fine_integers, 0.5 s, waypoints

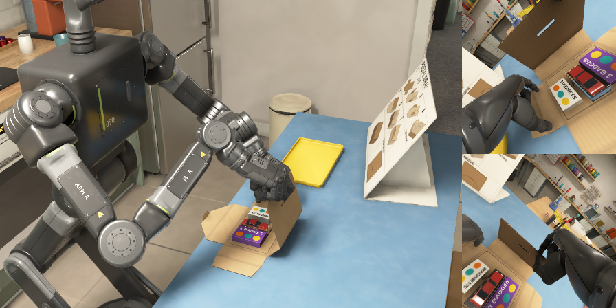R 493 -12 126, 19 3 -98, 97 17 19, 0, tips 19 41 105, 19 56 108, 7 45 63, -10 43 56, -22 42 51. L 438 135 16, 1 -1 -100, -100 10 -1, 53, tips 14 -1 125, 15 -91 127, 6 -45 63, -10 -43 56, -22 -41 51. Base. Camera 834 -1014 869, -36 79 -50, 92 39 -3
49254,-1206,12597,19349,23033,2194,0,1867,4144,10534,1884,5561,10765,675,4479,6283,-1040,4279,5583,-2187,4156,5097,43754,13485,1587,21108,-23256,190,5278,1424,-69,12487,1537,-9147,12657,637,-4546,6305,-988,-4320,5614,-2172,-4145,5121,0,0,0

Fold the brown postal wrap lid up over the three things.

42256,-1332,10988,17424,20757,6019,0,1823,4652,10219,2015,4919,10385,676,4430,6321,-1016,4247,5588,-2119,4080,5125,43504,13692,530,21161,-23196,-20,3787,1568,-1171,12572,1502,-8343,12715,639,-4549,6297,-996,-4337,5575,-2139,-4146,5129,-6,-8,-3
